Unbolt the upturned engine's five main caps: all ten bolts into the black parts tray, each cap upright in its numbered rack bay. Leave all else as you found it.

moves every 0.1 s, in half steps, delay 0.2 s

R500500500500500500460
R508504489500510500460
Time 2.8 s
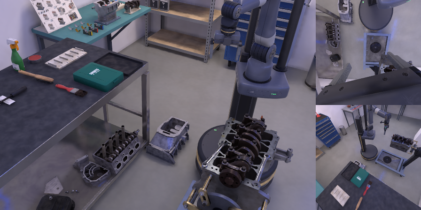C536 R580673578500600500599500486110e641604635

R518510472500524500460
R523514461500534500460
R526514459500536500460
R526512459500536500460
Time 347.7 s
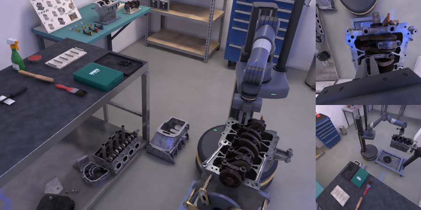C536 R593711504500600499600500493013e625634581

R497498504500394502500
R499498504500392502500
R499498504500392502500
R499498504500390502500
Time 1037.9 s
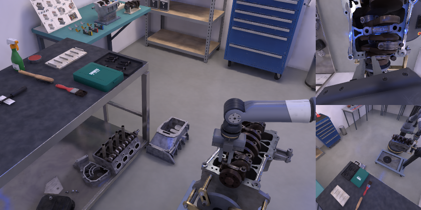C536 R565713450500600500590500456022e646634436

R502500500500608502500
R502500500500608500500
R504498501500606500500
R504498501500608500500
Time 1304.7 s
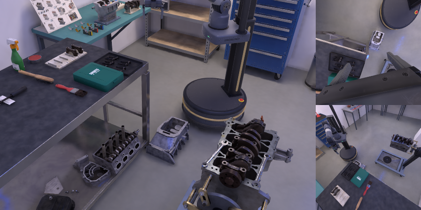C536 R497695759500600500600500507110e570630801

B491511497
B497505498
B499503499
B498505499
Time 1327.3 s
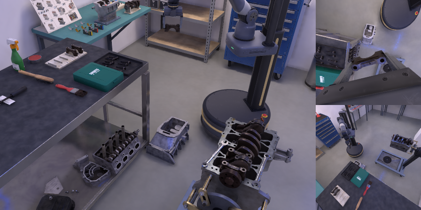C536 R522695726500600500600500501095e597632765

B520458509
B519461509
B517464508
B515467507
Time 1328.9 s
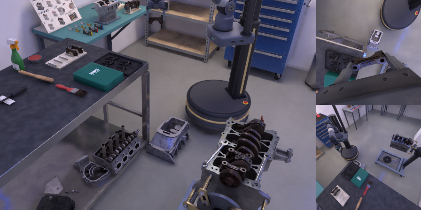C536 R498695753500600500600500508095e571632795

B526470507
B530463508
B534459509
B539454511
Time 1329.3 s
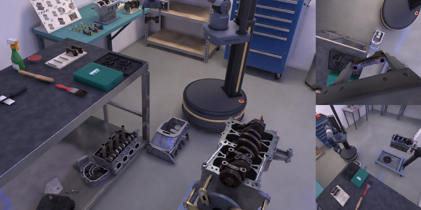C536 R486695760500600500600500510095e558632803

B542451511
B543449511
B545447512
B544448512
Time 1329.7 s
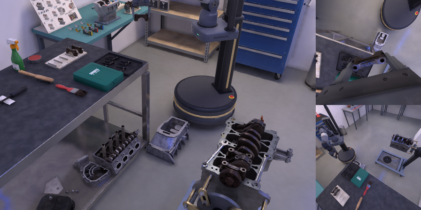C536 R468695769500600500599500513095e537632816

B543449512
B541452511
B538456510
B534461509
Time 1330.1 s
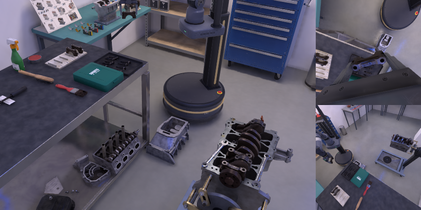C536 R447695779500600500599500516095e514632828

B529466508
B523472507
B517479505
B512486503
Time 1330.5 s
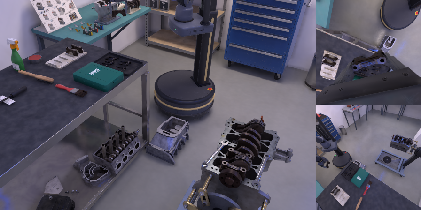C536 R429695787500600500598500519095e498632836

hold
hold
hold
hold
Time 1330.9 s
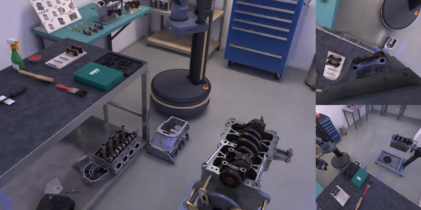C536 R425695788500600500598500519095e494632838

hold
B502499501
B510495502
B523489505
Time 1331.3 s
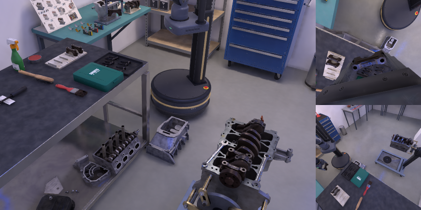C536 R425695788500600500598500520095e493632838

B535483507
B544478509
B551474511
R500496502 B554473512
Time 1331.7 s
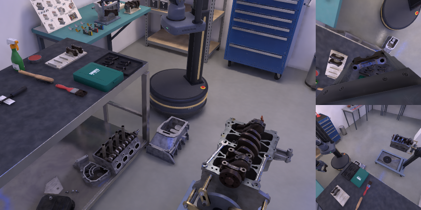C536 R412695786500600500598500521095e479632837

B555473512
B553474511
B546478510
B538482508
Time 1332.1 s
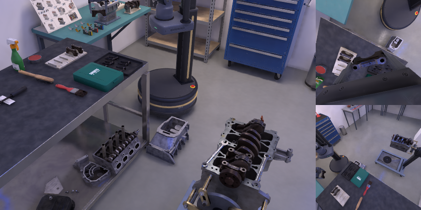C536 R392695783500600500597500525095e455632836

B527487506
B515492503
B508498501
B513501502
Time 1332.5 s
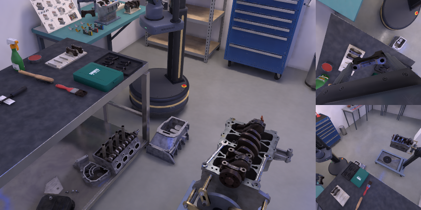C536 R378695780500600500596500527095e442632835

B526503505
B540504508
B550505510
B557506511
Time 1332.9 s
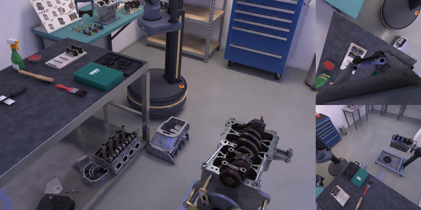C536 R373695775500600500596500528095e434632829

B560507512
B558507512
B555506511
B545505508
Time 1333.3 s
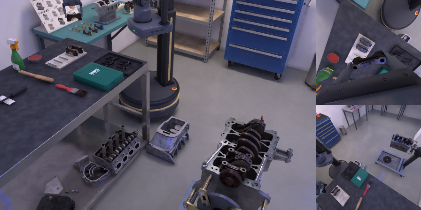C536 R353695754500600500595500531095e415632813

B535504506
B521502504
hold
hold
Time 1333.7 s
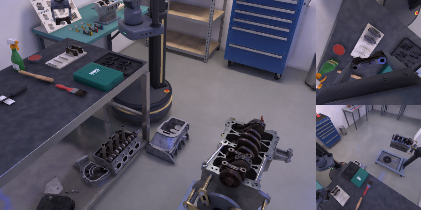C536 R343695743500600500594500533095e403632803

hold
hold
R498506502500508500500
R499512504500518500500
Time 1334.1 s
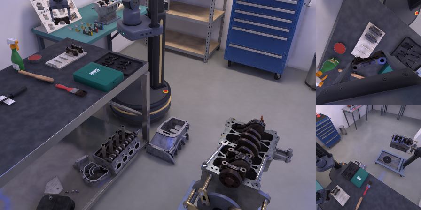C536 R343695743500600500594500533095e403632802

R500522502500526500500
R498534502500534500500
R498540502500538500500
R497544504500538500500
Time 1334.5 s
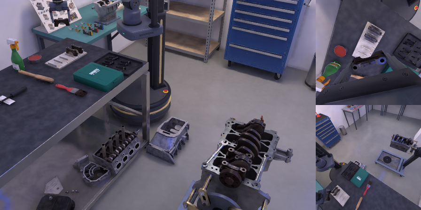C536 R342699743500600500598500519095e402633802

R496548501500536500500
R496554501500536500500
R496556501498538502500
R498556502498538502500
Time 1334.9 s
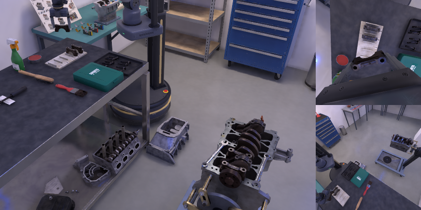C536 R341712743500600501599500487095e400636800

R498562502500538500500
R500568502500536500500
R500576502500530500500
R500576502500524500500
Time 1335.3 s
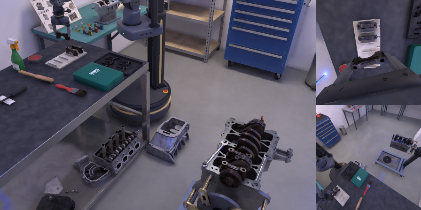C536 R340727743500600500591500459095e398640798

R502566502500514500500
R502546502
R502520502
hold
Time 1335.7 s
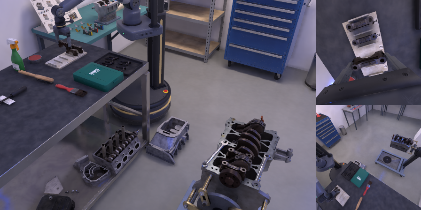C536 R340741742500600500586500449095e395645795

hold
hold
hold
R502510502
R503524504
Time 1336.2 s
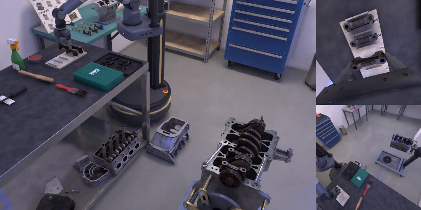C536 R340743743500600500586500449095e395646795

R503534504
R504532503
R504532503
R502528502
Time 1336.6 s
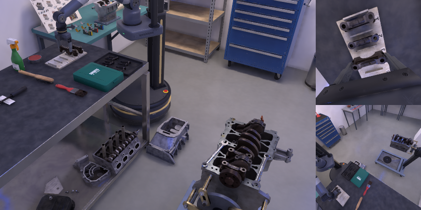C536 R341750743500600500586500449095e394649794

R502520502
R502510502
R502502502
R501500504
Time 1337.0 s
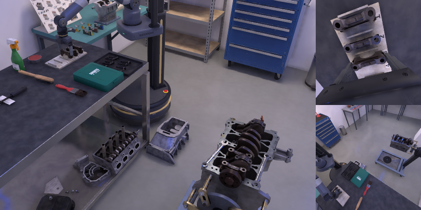C536 R341755743500600500586500449095e393651793

R500500502
R500500502
R502498502
hold
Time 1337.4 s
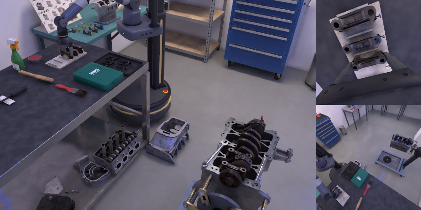C536 R341756743500600500586500449095e392652793

hold
hold
R500498502500500500515
hold
hold
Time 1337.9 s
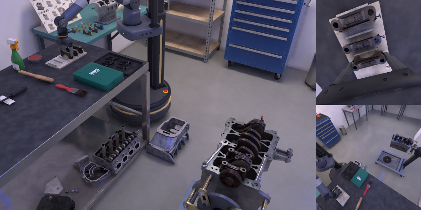C536 R341756743500600500586500449095e392652793

hold
hold
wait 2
R502498502
hold
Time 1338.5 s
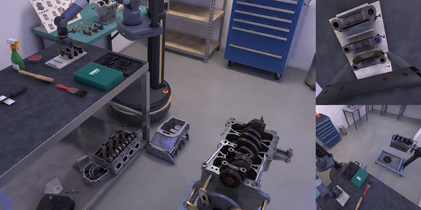C536 R341756743500600500586500449110e392652793

hold
R502476500
R502450500
R500426500500492500500
R500414502500480500500
R502408502500470500500
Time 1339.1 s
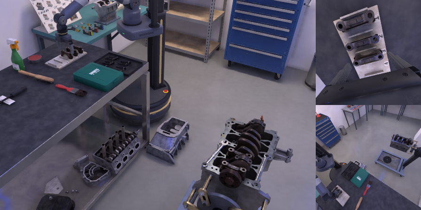C536 R341747743500600500587500451110e394647794

R504412503500466500500
R504414503500464500500
R503416504500462500500
R505422505500462498500
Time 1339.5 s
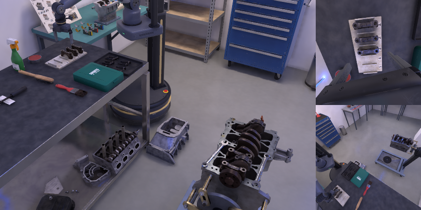C536 R342728743500600500597500474110e398639798

R508422503500462498500
R508424503500464500500
R508426503500464500500
R510426501500462500500
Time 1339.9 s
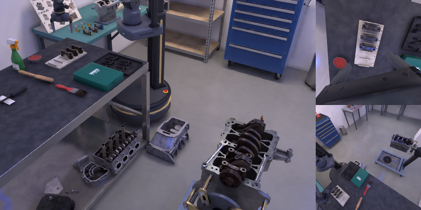C536 R343711743500600500600500502110e402634801

R510432501500464500500
R508444501500472500500
R504460503500480500500
R502478502500488500500
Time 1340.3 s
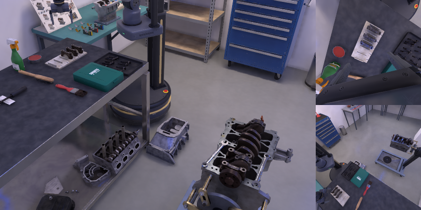C536 R344697743500600500596500527110e404631803

R502492502
hold
hold
B499500500
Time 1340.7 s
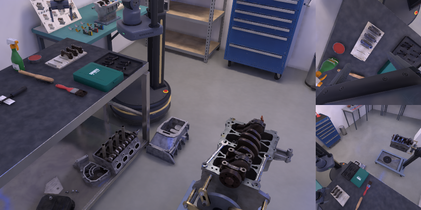C536 R345695743500600500595500533110e404631803

B492499499
B480498496
B466497493
B454496491
B445495490
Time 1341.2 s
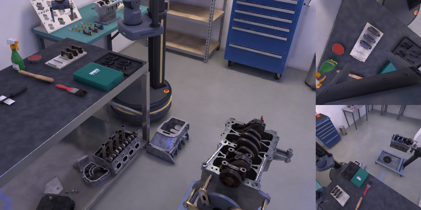C536 R348695747500600500595500532110e410630808

B442494489
B440494489
B444495490
B451495490
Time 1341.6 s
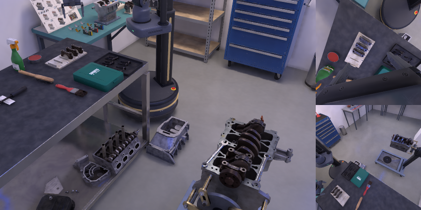C536 R365694765500600500596500529110e429630824

B462496492
B474497495
B487499498
B492503499
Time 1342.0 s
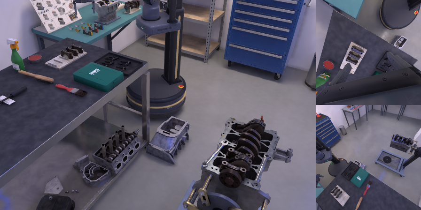C536 R379694779500600500597500526110e442631835

B485508497
B472513494
B461518492
B453522491
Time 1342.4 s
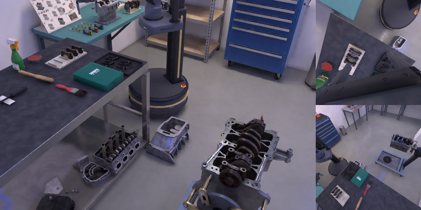C536 R383695780501600500597499525110e449631836

B447525490
B444527489
B445527489
B448525490
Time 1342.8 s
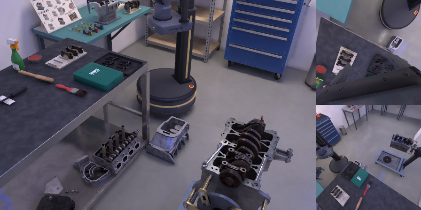C536 R407695785500600500597500522110e472630838

B453522491
B462518493
B472513495
B485507497
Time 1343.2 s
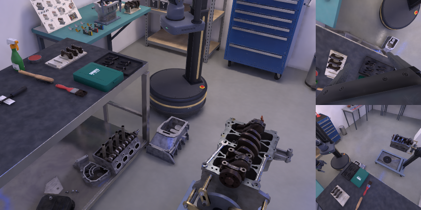C536 R425695787500600500598500520110e493631839

B494503498
B495506498
B489514497
B482522496
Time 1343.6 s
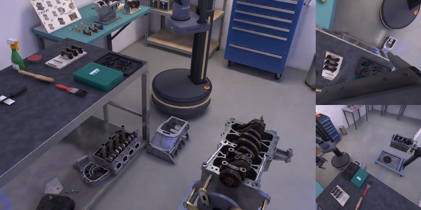C536 R430695788500600500598500519110e498631839

B476529494
B472536492
B467541491
B463546490
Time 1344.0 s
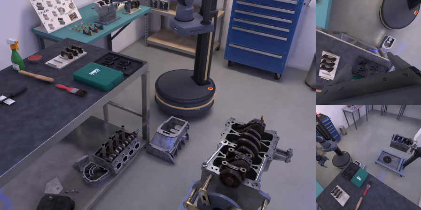C536 R443695783500600500599500517110e511630833

B460550489
B459553488
B458553488
B457554488
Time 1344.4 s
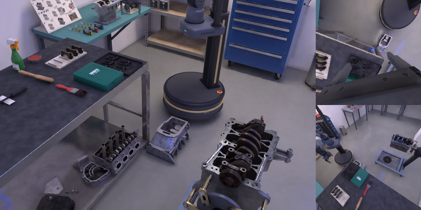C536 R461695775500600500599500514110e533631821

B458552489
B460550489
B463547490
B467542491
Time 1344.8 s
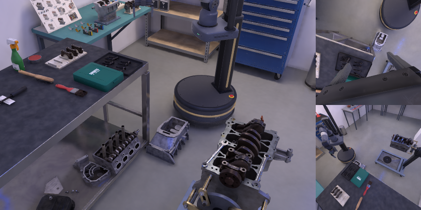C536 R485695763500600500599500510110e556631808

B471536492
B476530493
B482523495
B487516497
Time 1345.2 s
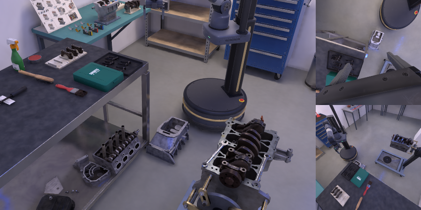C536 R498695755500600500600500508110e572631798

B494507499
B498503499
B499504499
B497508498
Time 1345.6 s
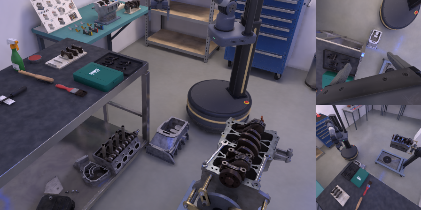C536 R504695752500600500600500507110e576631795

B495511498
B493515497
B492519496
B490523495
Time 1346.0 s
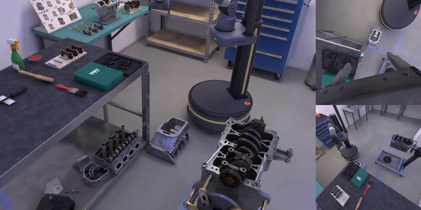C536 R506695750500600500600500507110e579631792

B489526495
B487529494
B486533493
B484536493
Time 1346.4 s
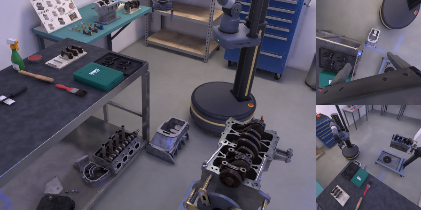C536 R512695742500600500600500505110e586631783

B483539492
B482543491
B481546491
B479549490
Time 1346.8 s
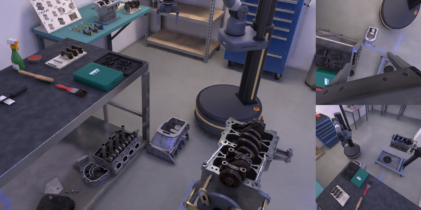C536 R520695733500600500600500503110e596631770

B478550490
B477553489
B476556489
B475559488
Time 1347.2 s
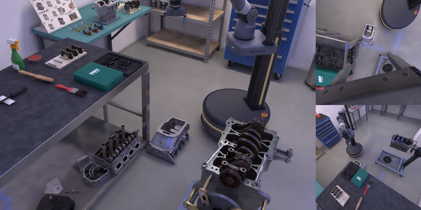C536 R533695717500600500600500500110e609631753

B474561488
B474562487
B473563487
B472565487
